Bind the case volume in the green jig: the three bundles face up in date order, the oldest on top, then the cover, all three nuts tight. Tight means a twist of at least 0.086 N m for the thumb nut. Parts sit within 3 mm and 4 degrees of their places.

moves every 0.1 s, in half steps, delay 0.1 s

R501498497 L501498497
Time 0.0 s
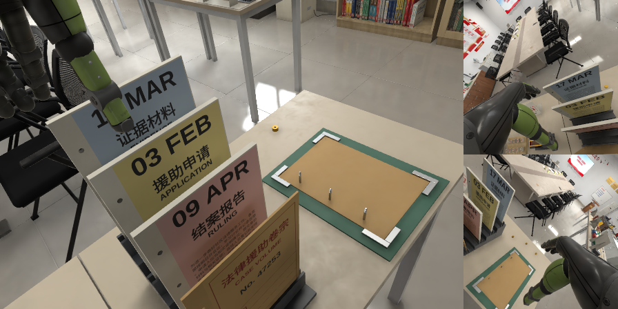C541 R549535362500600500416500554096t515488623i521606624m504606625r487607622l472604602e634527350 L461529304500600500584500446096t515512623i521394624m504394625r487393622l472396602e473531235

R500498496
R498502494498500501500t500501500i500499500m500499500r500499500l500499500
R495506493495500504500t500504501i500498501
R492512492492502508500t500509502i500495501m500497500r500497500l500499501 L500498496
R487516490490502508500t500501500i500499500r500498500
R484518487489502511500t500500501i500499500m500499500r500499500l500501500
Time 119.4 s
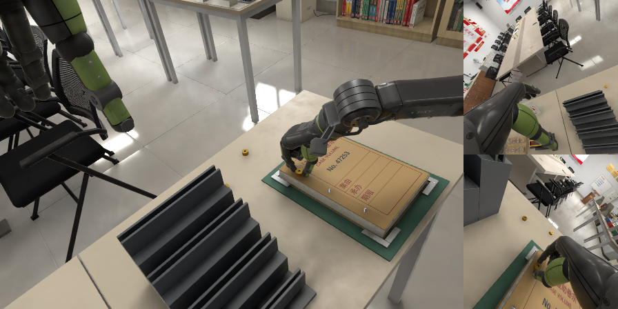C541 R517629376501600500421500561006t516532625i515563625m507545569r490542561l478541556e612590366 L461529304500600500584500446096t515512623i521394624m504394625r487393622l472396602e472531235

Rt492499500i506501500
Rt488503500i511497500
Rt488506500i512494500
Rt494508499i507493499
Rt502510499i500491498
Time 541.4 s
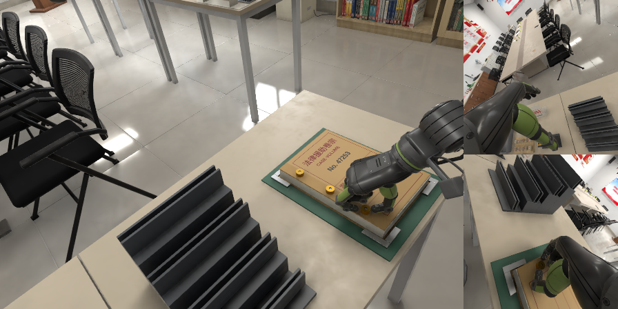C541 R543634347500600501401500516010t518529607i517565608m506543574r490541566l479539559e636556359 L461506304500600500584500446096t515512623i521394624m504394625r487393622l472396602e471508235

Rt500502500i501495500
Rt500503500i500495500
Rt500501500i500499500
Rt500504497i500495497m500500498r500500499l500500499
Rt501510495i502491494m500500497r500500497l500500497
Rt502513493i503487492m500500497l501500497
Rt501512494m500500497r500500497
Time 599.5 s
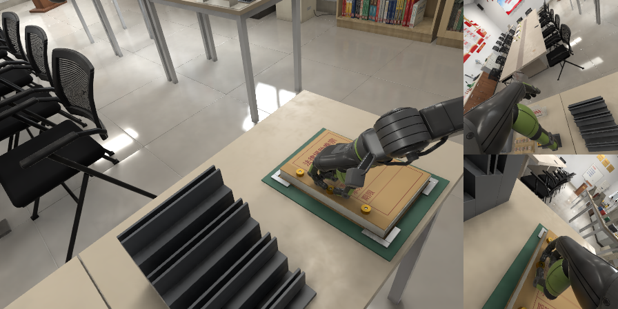C541 R530634362500600500429500570004t517533606i518560608m506545563r490543556l478542551e624579355 L461506304500600500584500446096t515512623i521394624m504394625r487393622l472396602e472508234

R503498497500516500500
R501498497500512500500
hold
hold
hold
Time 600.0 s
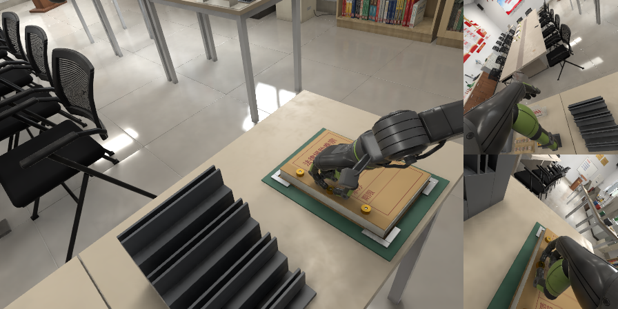C541 R531634362500600500434500575004t517533606i518560608m506545563r490543556l478542551e623581354 L461506304500600500584500446096t515512623i521394624m504394625r487393622l472396602e472508234

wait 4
R503498497500510500500
R503498497500518500500
hold
hold
R501498497502502499500
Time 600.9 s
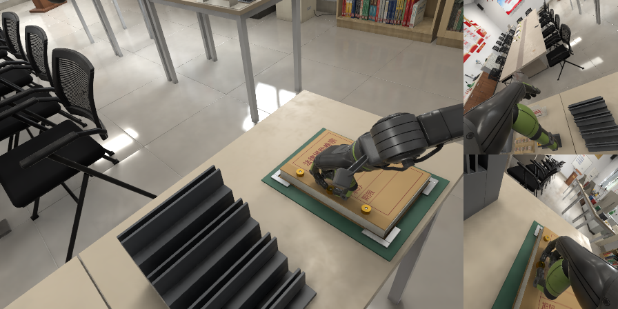C541 R531634362500600500440500580004t516533606i519560608m506545563r490543556l478542551e622583353 L461506304500600500584500446096t515512623i521394624m504394625r487393622l472396602e472508234

hold
hold
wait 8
Rt505513493i502486492
hold
hold
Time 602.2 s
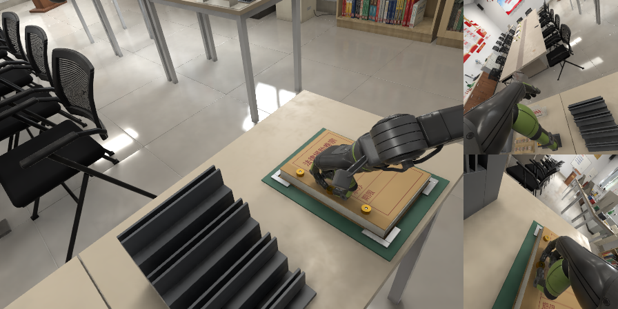C541 R531634362500600500441500580004t516533606i518560608m506545563r490543556l478542551e622583353 L461506304500600500584500446096t515512623i521394624m504394625r487393622l472396602e472508234

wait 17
R501498497
hold
hold
hold
hold
hold
hold
hold
Rt503508496i501491496
R501496497t500501499i500498499
Rt500498500i500502500
Rt500499500i500501500
R502488499t500497500i500502500
R501478497t500499500
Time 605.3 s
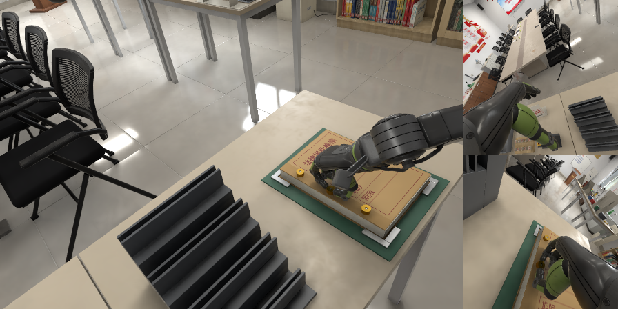C541 R531634362500600500441500581006t517531606i518562609m506545563r490543556l478542551e622583354 L461506304500600500584500446096t515512623i521394624m504394625r487393622l472396602e472508234

R501468497t499490501i499512499m500499503r500498502l500499502
R501460497t500495500i499506499m500499507r500499503l500499503
R504454498t499486503i498515501m500498507r500498507l501498506e499488509
R504450498t499486511i498519515m500500506r500500504l501499503
R509446505499502498500t499478517i498531517m500500505r500499503
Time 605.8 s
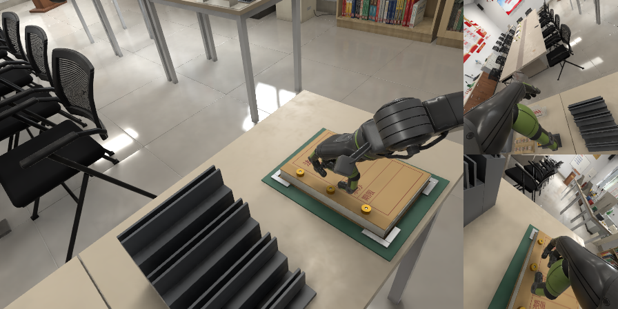C541 R531625362500600500441500581023t516520609i516574609m506543569r490541561l478540555e622580356 L461506304500600500584500446096t515512623i521394624m504394625r487393622l472396602e472508234

R512442513500504500500t499473512i500524511m500501504r500500502l500500502
R520442518t500477505
R528442525500502500500t500487500i501505499r500500502
R539448536500502500500t500495499r500500502l500500502
R543454541500504500500e547406509
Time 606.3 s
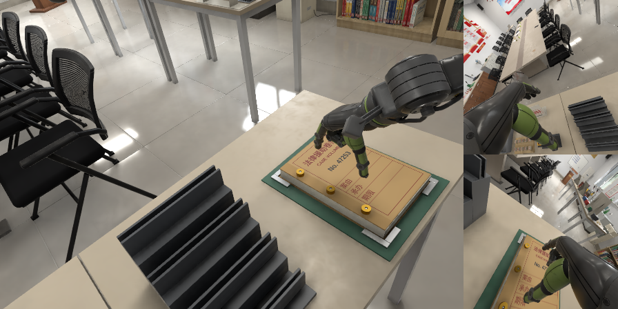C541 R535611366500600500443500582070t515489623i516603624m506544574r490541564l478540558e625570360 L461506304500600500584500446096t515512623i521394624m504394625r487393622l472396602e472508234

R539464536r500499501
R529476529r500499501l501499501
R525482524e505348507
R525482524
R537478537500502500500
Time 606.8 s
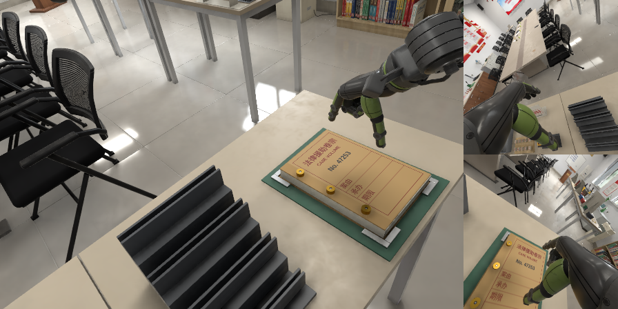C541 R545603377501600500444500583071t515488623i516605624m506544574r490540566l479539560e633530362 L461506305500600500584500446096t515512623i521394624m504394625r487393622l472396602e472508234

R554474551
R564476560500504500500
R564480562
R559486558
R553488554500502500500
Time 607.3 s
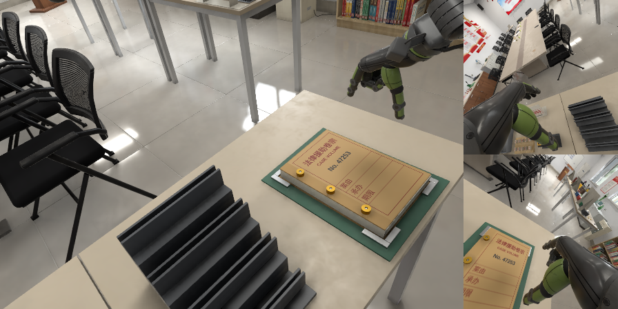C541 R560598391500600500446500584071t515488623i516605624m506544574r490540566l479539560e635506352 L462506304500600500584500446096t515512623i521394624m504394625r487393622l472396602e472508234

R544490545
R539492536
R530494525
R519494516
R509496505
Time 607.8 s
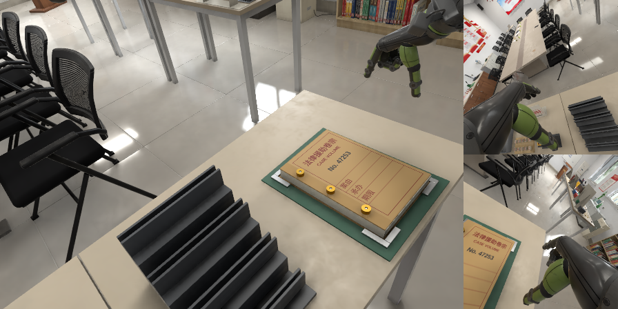C541 R570596402500600500446501584071t515488623i516605624m506544574r490540566l479539560e633500349 L461506304500600500584500446096t515512623i521394624m504394625r487393622l472396602e472508234

R504498500
hold
hold
hold
hold
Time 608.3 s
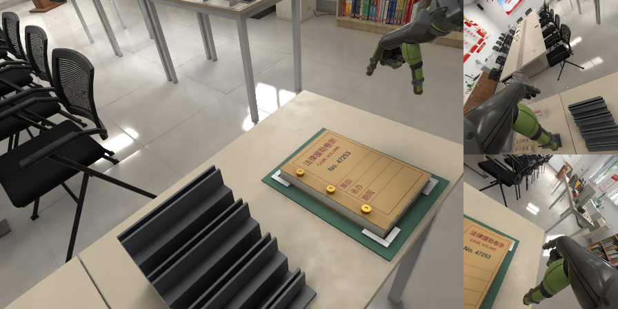C541 R571596403500600500447501585071t515488623i516605624m506544574r490540566l479539560e633499349 L461506304500600500584500446096t515512623i521394624m504394625r487393622l472396602e472508234

hold
hold
hold
hold
hold
